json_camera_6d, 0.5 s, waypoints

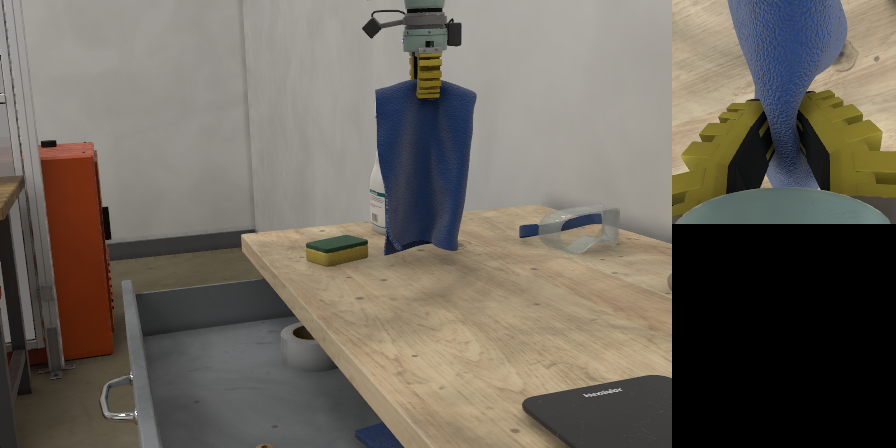R 144 -215 1205, 4 97 26, -11 -25 96, 8. Camera 1233, -3 -98 -21
{"arm": {"position": [0.144, -0.215, 1.205], "rotation": [-0.993, 0.063, -0.097, -0.110, -0.253, 0.961], "gripper": 0.008}}

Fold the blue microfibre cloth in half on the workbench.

{"arm": {"position": [0.144, -0.205, 1.185], "rotation": [-0.993, 0.064, -0.097, -0.110, -0.261, 0.959], "gripper": 0.007}}
